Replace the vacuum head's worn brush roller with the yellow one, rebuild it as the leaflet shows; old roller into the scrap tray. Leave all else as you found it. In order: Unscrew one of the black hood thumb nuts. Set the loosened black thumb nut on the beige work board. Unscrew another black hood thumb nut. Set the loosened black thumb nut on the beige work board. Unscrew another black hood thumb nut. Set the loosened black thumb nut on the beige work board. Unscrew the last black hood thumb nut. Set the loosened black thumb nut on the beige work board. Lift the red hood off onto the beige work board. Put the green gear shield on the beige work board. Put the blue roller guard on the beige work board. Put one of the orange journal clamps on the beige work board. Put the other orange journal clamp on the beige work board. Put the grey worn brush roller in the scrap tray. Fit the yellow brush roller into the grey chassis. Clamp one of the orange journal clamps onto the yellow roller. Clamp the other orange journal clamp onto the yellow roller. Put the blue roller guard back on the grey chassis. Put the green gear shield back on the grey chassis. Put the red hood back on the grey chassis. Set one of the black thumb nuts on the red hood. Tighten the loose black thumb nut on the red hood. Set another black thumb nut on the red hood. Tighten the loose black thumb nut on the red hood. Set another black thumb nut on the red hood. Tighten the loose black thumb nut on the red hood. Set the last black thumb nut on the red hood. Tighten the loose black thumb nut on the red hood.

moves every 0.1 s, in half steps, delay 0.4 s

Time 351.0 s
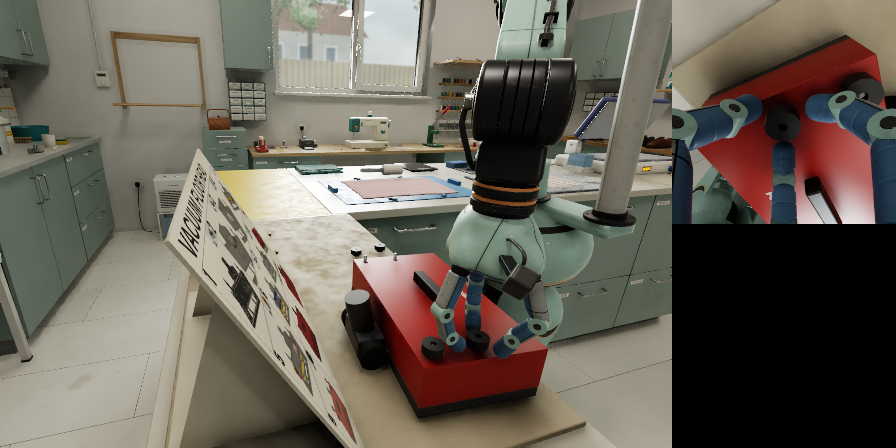C519 R540559336500600500413500550036t500474646i523513647m477513647e573457405

R500500500500392500500
R500500500500392500500
R500500500500392500500
R500500500500392500500
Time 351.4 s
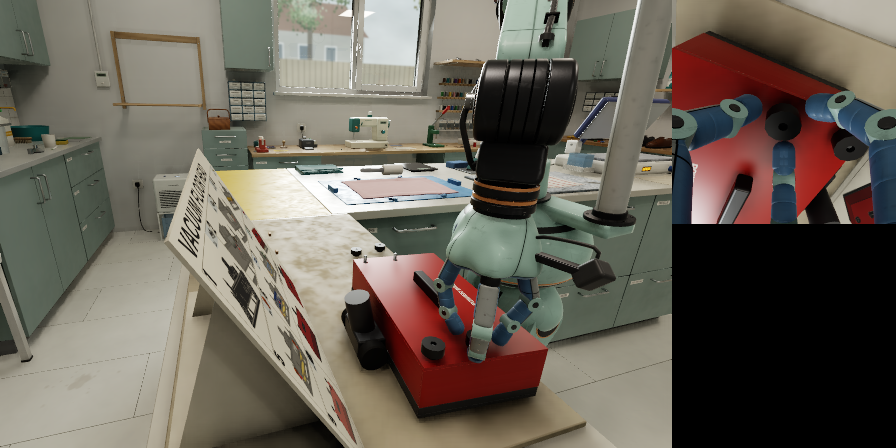C519 R539559336500600500405500470036t500474646i522513647m477513647e573457405

R500500500500390500500
R501500502502392499500
R501500502502390499500
R502500499500388500500
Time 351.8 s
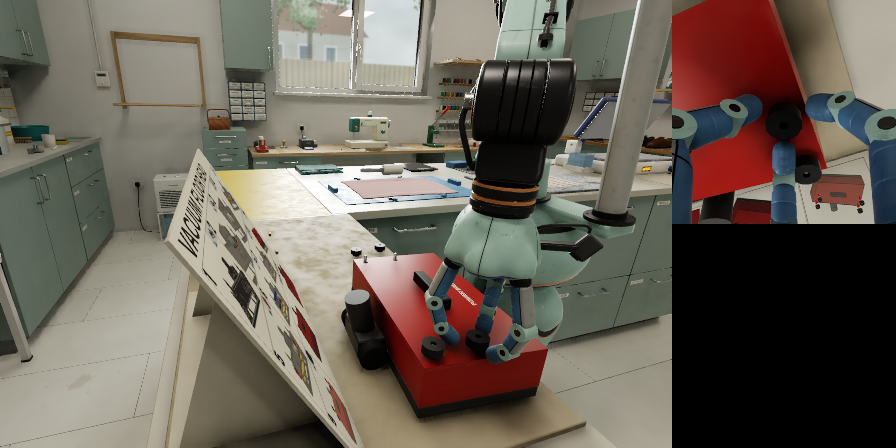C519 R539559336500600500466500406036t500474646i522513647m477513647e573456405

R500500500500390500500
R500500500500392500500
R499500498500392500500
R499500498500390500500
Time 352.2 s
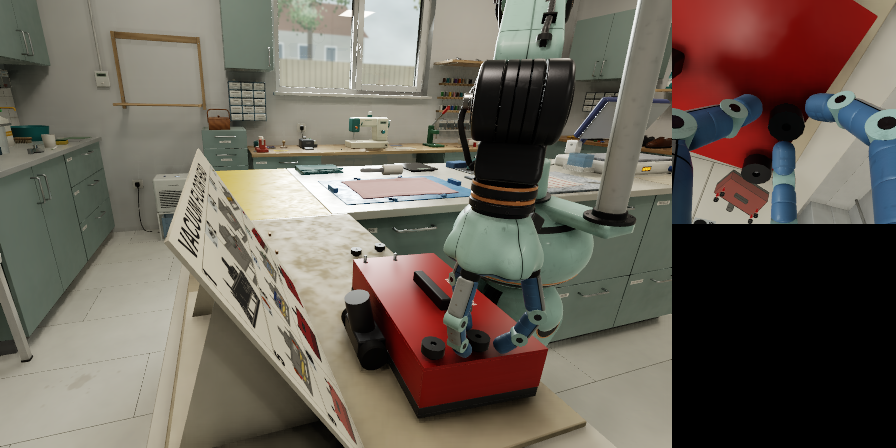C519 R539559336500600500537500407036t500474646i522513647m477513647e573457405

R500500500500390500500
R501500502500390500500
R500500500500390500500
R500500500498390501500
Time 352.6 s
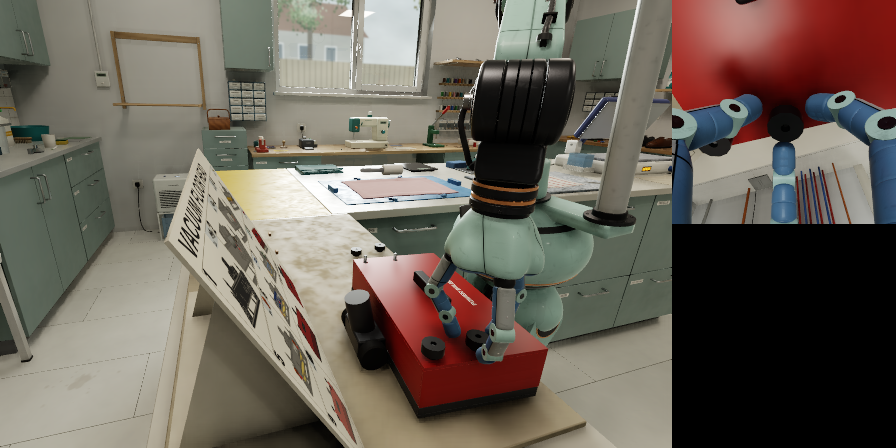C519 R539559336500600500596500472036t500474646i522513647m477513647e573457405

R500500500500398500500
R500500500500434500500
hold
hold
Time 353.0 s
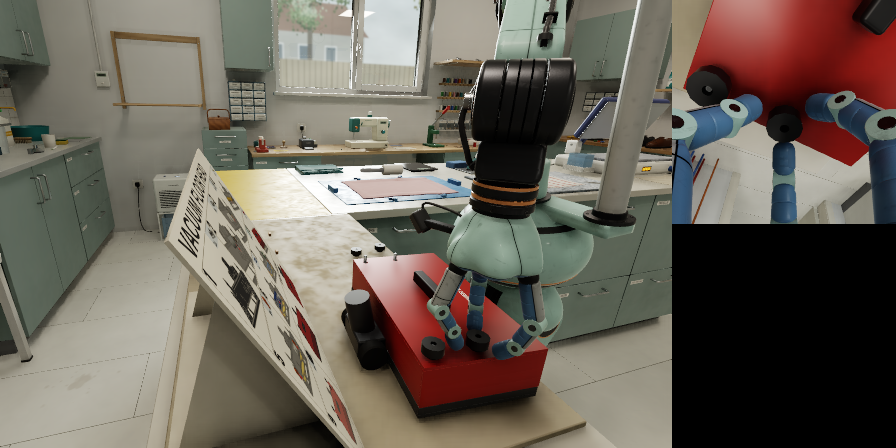C519 R539559336500600500586500551036t500474646i522513647m477513647e573457405

hold
Rt500504500i495497500m505497500
hold
R500500500500502500500t500504501i495497500m505497500
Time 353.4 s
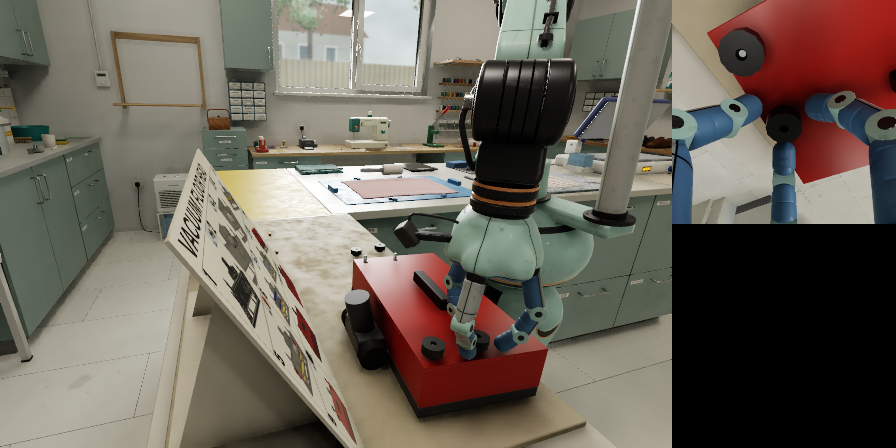C519 R539559336500600500568500574036t500474646i522513647m477513647e573457405

Rt500504500i495497499m505497499
R500500500500502500500t500505500i495497500m505497500
R500500500500510500500t500506500i497499500m501500500
R500500500500548500500t500503500i499500500
R500500500500588500500t500504498i492496496m508495496
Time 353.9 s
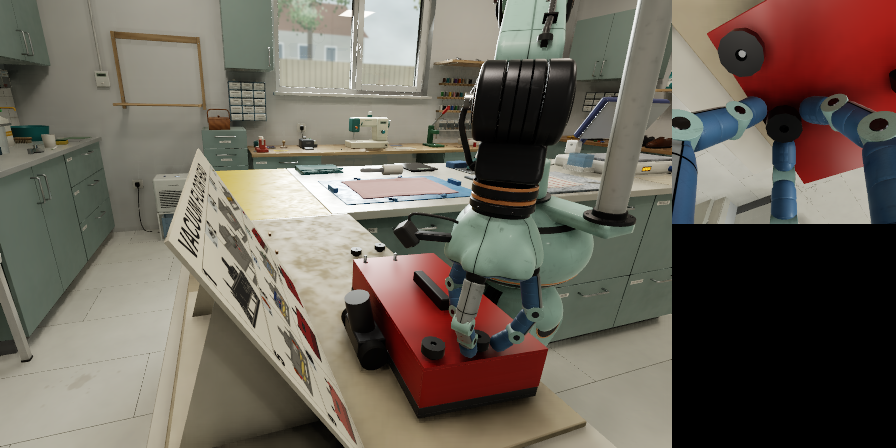C519 R539559336500600500568500573025t500479647i517510647m482510647e573457405

R500500500500606500500t500508495i486493492m513491493
R500500500500610500500t500512493i481490489m518488489
R499500498500612500500i481492490
R499500498500612500500m517489490
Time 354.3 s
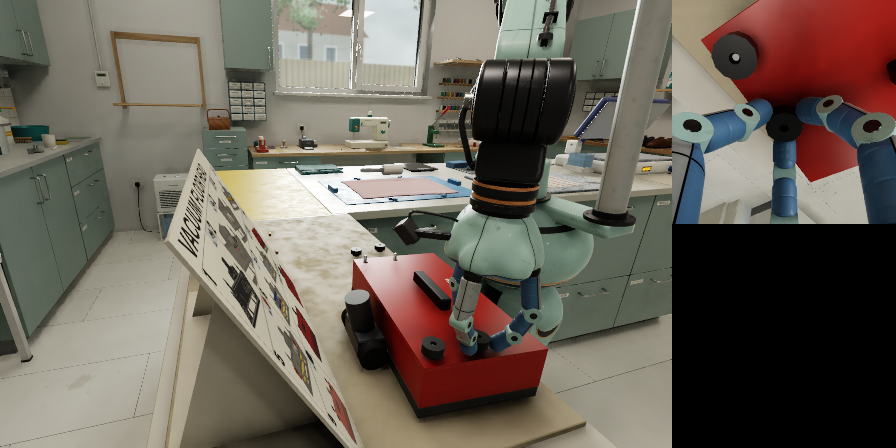C519 R539559336500600500584500554022t500482647i517509648m483511647e573456405

R499500498500608500500t500511495
R499498498500610500500i481493490m516488491
R499498498500610500500
R499500498500608500500
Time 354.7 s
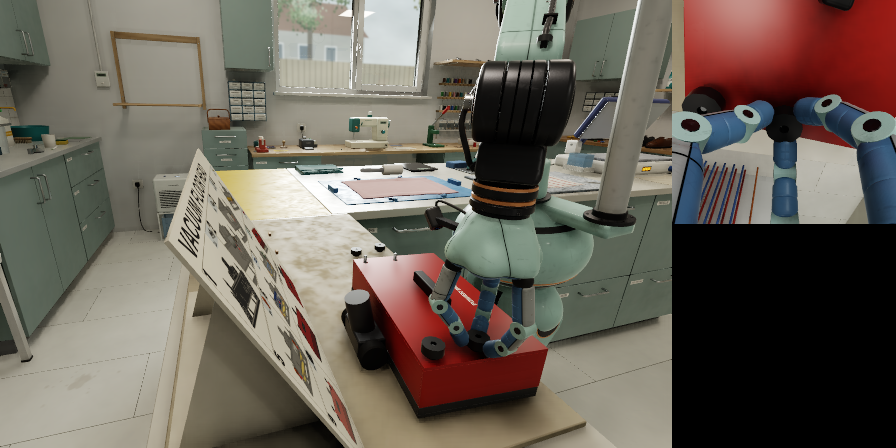C519 R540560336500600500597500476019t500483646i516507647m485510646e573457405

R497500499500608500500
R497500499500610500500
R497500499500610500500i481494491
R497500499500610500500
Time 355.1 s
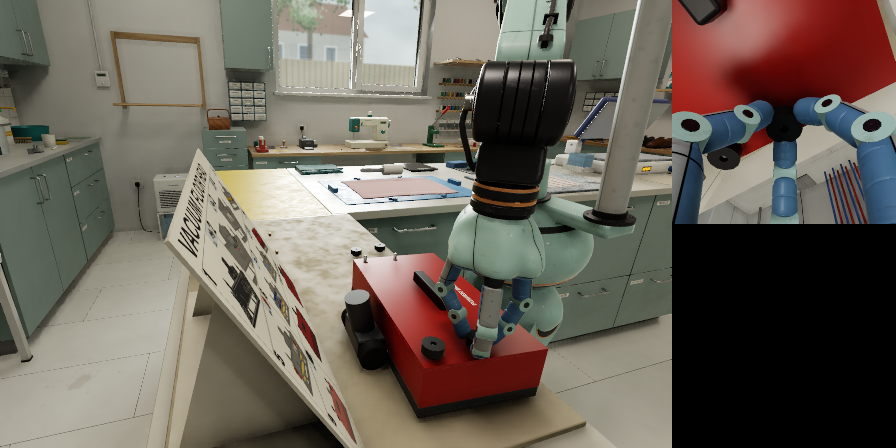C519 R540560336500600500548500412019t500483646i516507646m485510646e573457405

R496500500500610500500
R496498502500612500500i480495490
R496500502500610500500
R498500501500610500500
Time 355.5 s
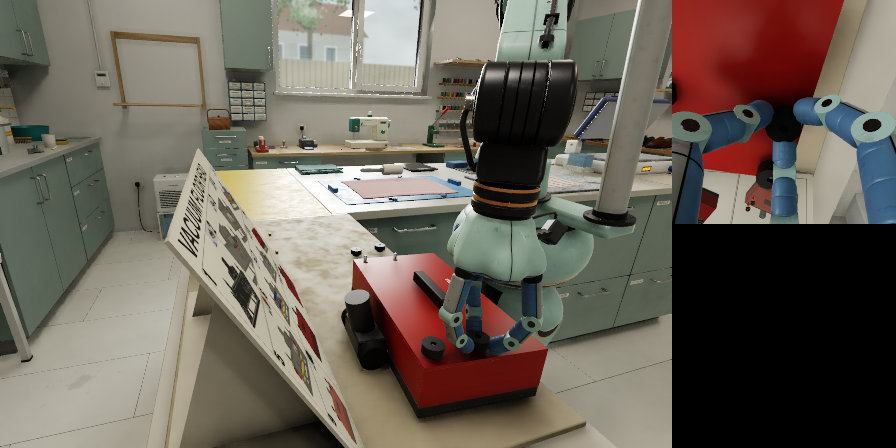C519 R540560336500600500470500404019t500483646i516507646m485509646e573457405

R499500503500610500500
R499500503500610500500
R499500503500610500500
R499500503500610500500
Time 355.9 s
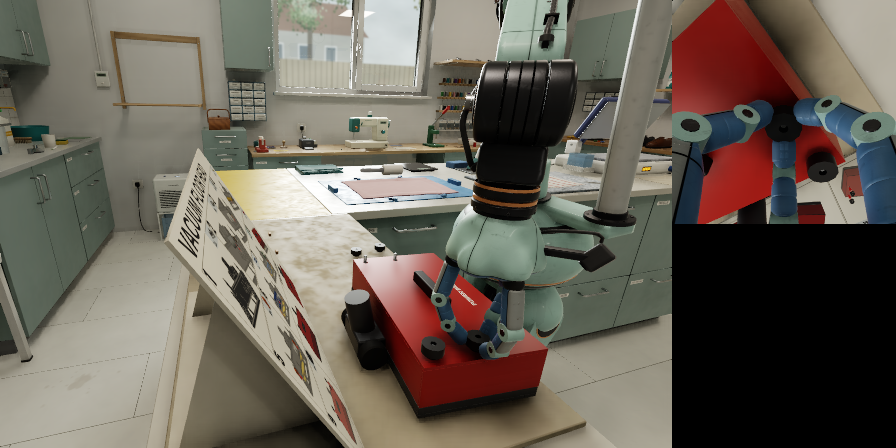C519 R540560335500600500410500457019t500483646i515508646m484509646e573457405

R499500503500610500500
R499500503502610499500
R499500503502608499500
R499500503500610500500
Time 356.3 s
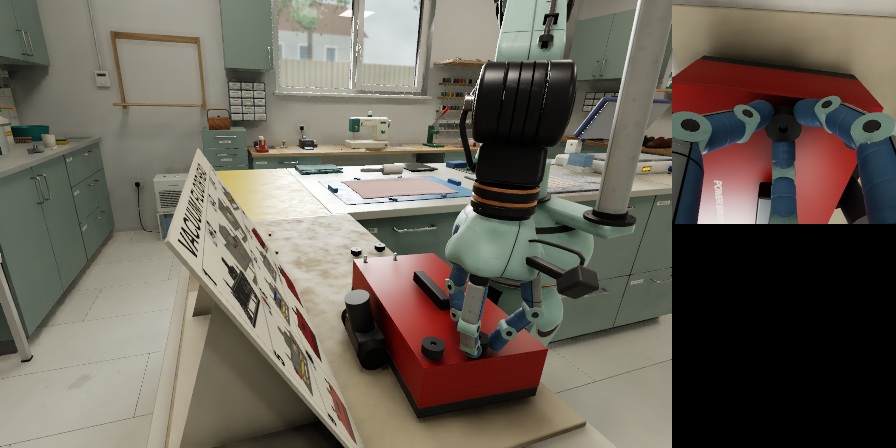C519 R540560335500600499411500546019t500483646i515508646m484509647e573457405

R501500502500610500500
R501500502500602500500i482495491m517491490
R501500502500564500500
hold
